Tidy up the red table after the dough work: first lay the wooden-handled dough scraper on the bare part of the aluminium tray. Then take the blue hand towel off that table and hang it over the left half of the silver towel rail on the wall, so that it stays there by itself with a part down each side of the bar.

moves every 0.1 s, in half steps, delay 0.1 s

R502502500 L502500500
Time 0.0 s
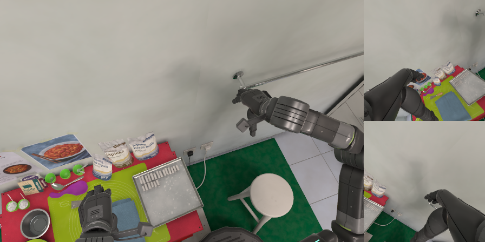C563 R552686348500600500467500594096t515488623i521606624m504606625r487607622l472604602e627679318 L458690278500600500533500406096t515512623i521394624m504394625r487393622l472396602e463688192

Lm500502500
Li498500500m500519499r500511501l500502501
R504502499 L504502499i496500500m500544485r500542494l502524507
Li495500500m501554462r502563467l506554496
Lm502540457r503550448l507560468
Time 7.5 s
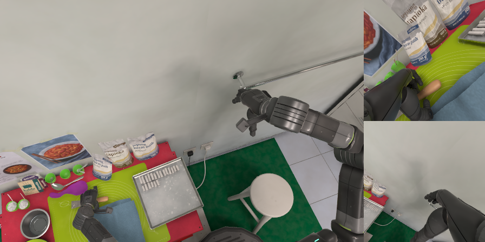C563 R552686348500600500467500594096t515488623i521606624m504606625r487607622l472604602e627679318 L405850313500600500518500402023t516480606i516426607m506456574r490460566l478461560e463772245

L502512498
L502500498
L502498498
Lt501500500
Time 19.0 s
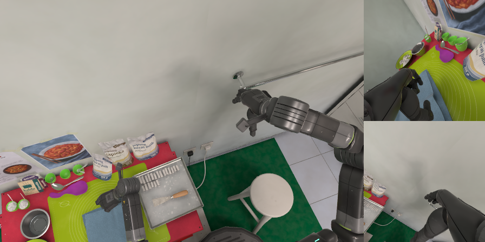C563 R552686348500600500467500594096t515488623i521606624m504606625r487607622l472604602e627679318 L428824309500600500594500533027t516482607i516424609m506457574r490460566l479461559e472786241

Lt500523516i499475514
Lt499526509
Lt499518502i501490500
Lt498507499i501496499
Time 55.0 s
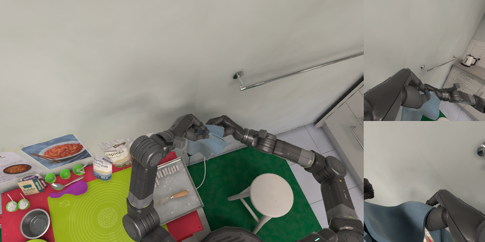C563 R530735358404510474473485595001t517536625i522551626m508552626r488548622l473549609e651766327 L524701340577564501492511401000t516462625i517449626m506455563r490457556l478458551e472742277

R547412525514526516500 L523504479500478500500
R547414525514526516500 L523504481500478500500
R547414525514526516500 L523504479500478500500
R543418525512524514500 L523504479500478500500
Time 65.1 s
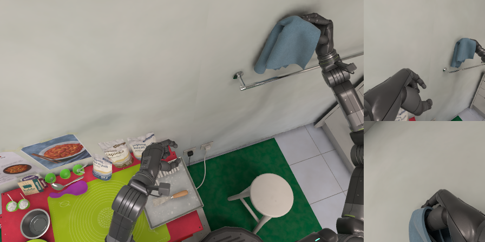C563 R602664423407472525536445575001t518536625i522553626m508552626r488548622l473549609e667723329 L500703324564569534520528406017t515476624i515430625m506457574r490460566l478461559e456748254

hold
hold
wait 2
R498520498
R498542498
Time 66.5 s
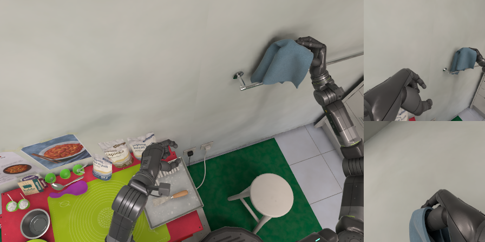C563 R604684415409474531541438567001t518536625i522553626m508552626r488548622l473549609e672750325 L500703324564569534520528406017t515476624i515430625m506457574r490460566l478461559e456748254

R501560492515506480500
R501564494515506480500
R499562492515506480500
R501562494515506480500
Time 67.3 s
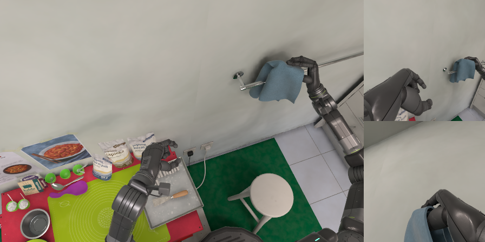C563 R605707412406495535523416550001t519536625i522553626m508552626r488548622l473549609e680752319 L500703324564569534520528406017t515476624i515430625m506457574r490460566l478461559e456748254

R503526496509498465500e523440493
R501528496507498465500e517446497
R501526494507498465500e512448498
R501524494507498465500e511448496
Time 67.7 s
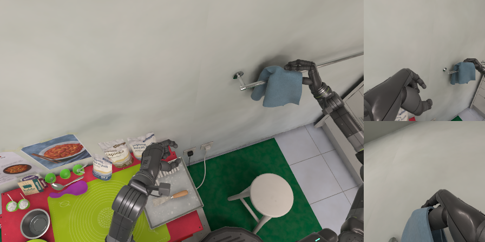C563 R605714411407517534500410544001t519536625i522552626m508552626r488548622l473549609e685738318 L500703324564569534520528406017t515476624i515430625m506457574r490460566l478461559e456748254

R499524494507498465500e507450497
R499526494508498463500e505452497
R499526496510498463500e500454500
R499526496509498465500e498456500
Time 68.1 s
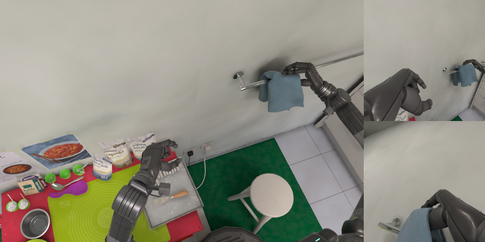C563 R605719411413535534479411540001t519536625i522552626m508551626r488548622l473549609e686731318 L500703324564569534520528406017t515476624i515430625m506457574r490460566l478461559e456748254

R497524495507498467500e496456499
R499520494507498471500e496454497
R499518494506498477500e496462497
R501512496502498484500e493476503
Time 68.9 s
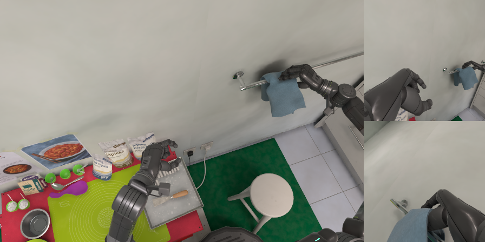C563 R605727410426557536453418533001t519536625i522552626m508551625r488548622l473549609e685719317 L500703324564569534520528406017t515476624i515430625m506457574r490460566l478461559e456748254

hold
hold
Rt501536482i497480490m497492495r499504501l498504501
Rt497506499i500508502m497512502r497525505l494523503
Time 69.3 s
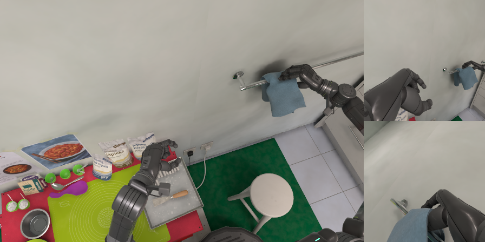C563 R605727410426557536453418533001t519536625i522552626m508551625r488548622l473549609e685719317 L500703324564569534520528406017t515476624i515430625m506457574r490460566l478461559e456748254

Rt496466502i500535503m497542503r498546503l497545498
Rt496452498i500549498m498550500r498549498l500545493
Rt498452495i499539496m498538497r502532495l504526493
Ri499523495m499518496r503516496l503512494
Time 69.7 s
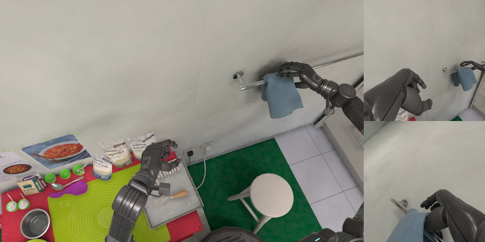C563 R605727410426557536453418533062t516509628i522583629m505588629r485591626l468591609e685719317 L500703324564569534520528406017t515476624i515430625m506457574r490460566l478461559e456748254

Rt500493498l502506496
Rt500501500
hold
hold
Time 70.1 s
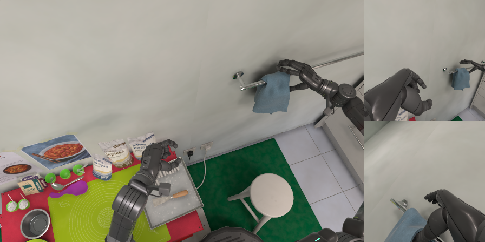C563 R605727410426557536453418533096t515487623i521606624m504606625r488607622l472601604e685719317 L500703324564569534520528406017t515476624i515430625m506457574r490460566l478461559e456748254

hold
hold
hold
hold
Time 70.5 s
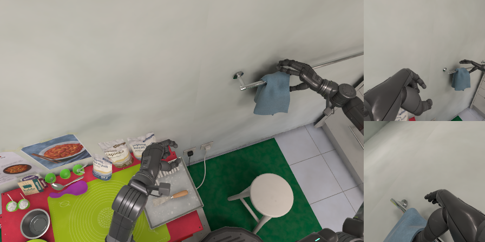C563 R605726410426557536453418533096t515488623i521606624m504606625r488607622l472601604e685719317 L500703324564569534520528406017t515476624i515430625m506457574r490460566l478461559e456748254

hold
hold
hold
hold
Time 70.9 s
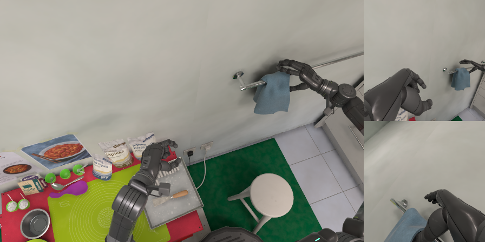C563 R605726410426557536453418533096t515488623i521606624m504606625r488607622l472601604e685719317 L500703324564569534520528406017t515476624i515430625m506457574r490460566l478461559e456748254

hold
hold
hold
hold
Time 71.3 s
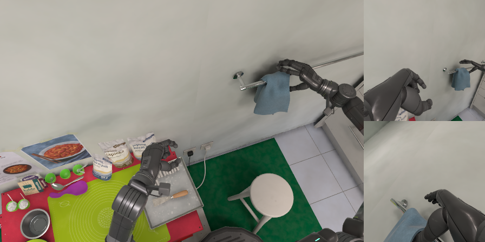C563 R605727410426557536453418533096t515488623i521606624m504606625r488607622l472601604e685719317 L500703324564569534520528406017t515476624i515430625m506457574r490460566l478461559e456748254

hold
hold
hold
hold
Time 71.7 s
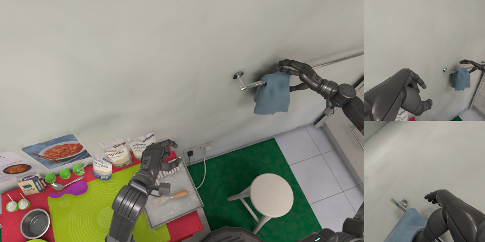C563 R605727410426557536453418533096t515488623i521606624m504606625r488607622l472601604e685719317 L500703324564569534520528406017t515476624i515430625m506457574r490460566l478461559e456748254

hold
hold
hold
hold
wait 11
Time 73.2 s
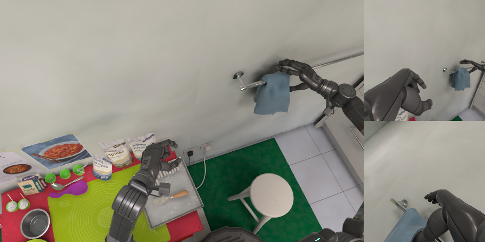C563 R605727410426557536453418533096t515488623i521606624m504606625r488607622l472603603e685719317 L500703324564569534520528406017t515476624i515430625m506457574r490460566l478461559e456748254

hold
hold
hold
hold
hold
hold
hold
hold
hold
hold
Rl500502499
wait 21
R518502503
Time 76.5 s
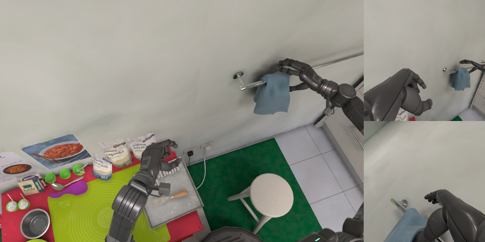C563 R605726410426557536453418533096t515488623i521606624m504606625r488607622l472604602e685719317 L500703324564569534520528406017t515476624i515430625m506457574r490460566l478461559e456748254

R537502508e500488498
R557502513e498480498 Le499496496
R563498512e496476497 Le501502504
R568502508e501486496
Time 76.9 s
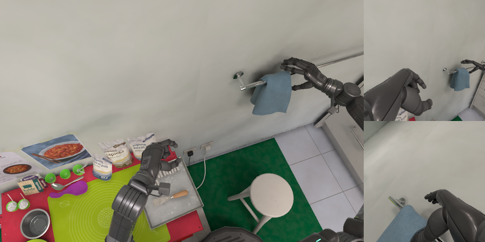C563 R612726412426557536453418533096t515488623i521606624m504606625r488607622l472604602e685717317 L500703324564569534520528406017t515476624i515430625m506457574r490460566l478461559e456747253

R567494498e512492488
R565488470e535496467
R562480441
R558476424
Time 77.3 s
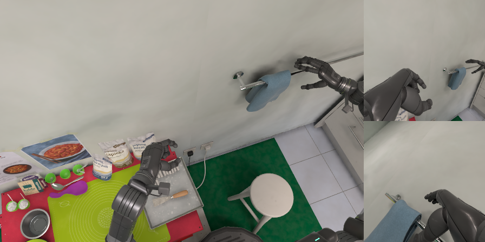C563 R625726412426557536453418533096t515488623i521606624m504606625r488607622l472604602e689715314 L500703324564569534520528406017t515476624i515430625m506457574r490460566l478461559e456748254

R550478425
R538484439
R525490455
R512496476
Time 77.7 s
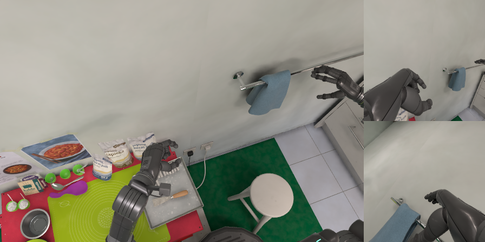C563 R636721397426557536453418533096t515488623i521606624m504606625r488607622l472604602e701715298 L500703324564569534520528406017t515476624i515430625m506457574r490460566l478461559e456748254

hold
hold
hold
hold
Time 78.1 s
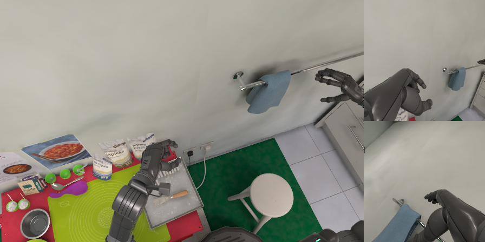C563 R637721395426557536453418533096t515488623i521606624m504606625r488607622l472604602e702715297 L500703324564569534520528406017t515476624i515430625m506457574r490460566l478461559e456748254

R500498498
R500496498
hold
hold
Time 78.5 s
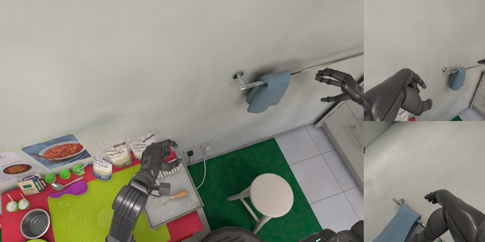C563 R637720395426557536453418533096t515488623i521606624m504606625r488607622l472604602e702715298 L500703324564569534520528406017t515476624i515430625m506457574r490460566l478461559e456748254

hold
hold
hold
hold
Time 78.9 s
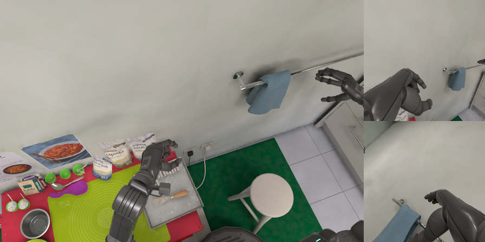C563 R637720395426557536453418533096t515488623i521606624m504606625r488607622l472604602e702715298 L500703324564569534520528406017t515476624i515430625m506457574r490460566l478461559e456748254

hold
hold
hold
hold
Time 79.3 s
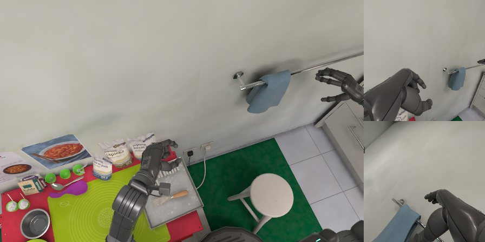C563 R637720395426557536453418533096t515488623i521606624m504606625r488607622l472604602e702715298 L500703324564569534520528406017t515476624i515430625m506457574r490460566l478461559e456748254

hold
hold
hold
hold
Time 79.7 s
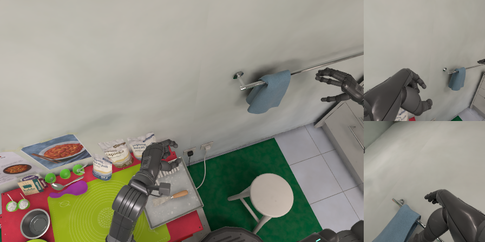C563 R637720395426557536453418533096t515488623i521606624m504606625r488607622l472604602e702715298 L500703324564569534520528406017t515476624i515430625m506457574r490460566l478461559e456748254

hold
hold
hold
hold
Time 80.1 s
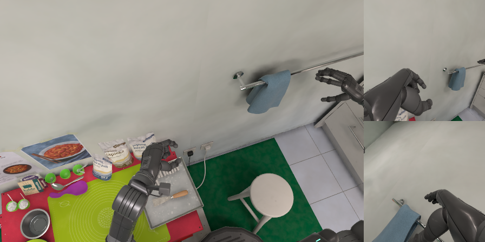C563 R637720395426557536453418533096t515488623i521606624m504606625r488607622l472604602e702715298 L500703324564569534520528406017t515476624i515430625m506457574r490460566l478461559e456748254

hold
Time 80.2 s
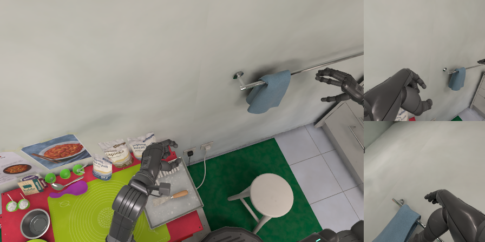C563 R637720395426557536453418533096t515488623i521606624m504606625r488607622l472604602e702715298 L500703324564569534520528406017t515476624i515430625m506457574r490460566l478461559e456748254

hold
hold
hold
hold
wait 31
done
